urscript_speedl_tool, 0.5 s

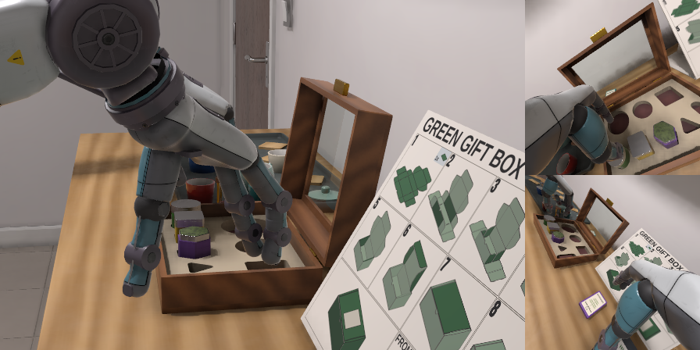R -52 259 672, 0 100 0, 74 0 67, 119, tips 21 -14 152, 30 130 154, 6 130 155. L -89 302 1153, 1 100 -1, -97 1 -24, 30, tips 21 -23 153, 22 -93 155, 8 -54 93. Base. Camera 423, 0 26 97, 100 -1 0

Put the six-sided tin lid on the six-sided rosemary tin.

speedl(in_tool([0.000, 0.000, 0.000, 0.00, 0.00, 0.00]), a=5) # right
rq_move(0) # right
set_thumb([0.000, 0.000, 0.000]) # right
set_index([0.000, 0.000, 0.000]) # right
set_middle([0.000, 0.000, 0.000]) # right
speedl(in_tool([-0.188, -0.055, 0.000, 0.00, 0.00, -0.12]), a=5) # left
rq_move(192) # left
set_thumb([0.000, 0.000, 0.000]) # left
set_index([0.000, 0.000, 0.000]) # left
set_middle([0.000, 0.000, 0.000]) # left
set_base([0.000, 0.000, 0.000])
